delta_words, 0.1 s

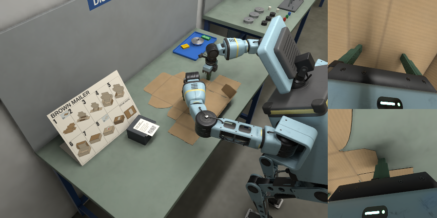R 273 1090 1335, 0 100 0, 58 0 82, 0. L 156 1086 1105, 10 99 14, 81 0 -58, 109. Base. Camera 1102, -1 72 70, 100 2 0

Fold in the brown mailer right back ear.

R left 4 near 3 tipaway 0 open 1 L right 1 down 14 tipaway 0 open 1 B500500500
